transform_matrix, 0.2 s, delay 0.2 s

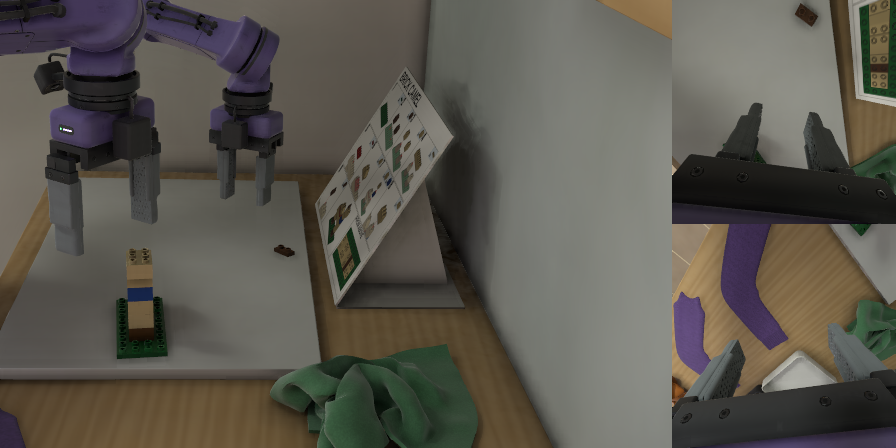R 454 -318 281, 0 0 -100, 56 83 0, 94. L 574 145 152, 0 0 -100, 90 -43 0, 48. Base. Camera 617 -1268 662, 6 93 -37, 100 -5 5
right matrix: -0.825 0.565 0.004 0.454 0.565 0.825 0.000 -0.318 -0.004 0.002 -1.000 0.281; gripper: 0.094
left matrix: 0.434 0.901 -0.003 0.574 0.901 -0.434 -0.004 0.145 -0.005 -0.001 -1.000 0.152; gripper: 0.048
base: 0.000 0.000 0.000

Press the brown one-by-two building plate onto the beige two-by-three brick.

right matrix: -0.825 0.565 0.004 0.454 0.565 0.825 -0.001 -0.318 -0.004 0.002 -1.000 0.281
left matrix: 0.628 0.778 -0.004 0.620 0.778 -0.628 0.000 0.222 -0.003 -0.003 -1.000 0.128
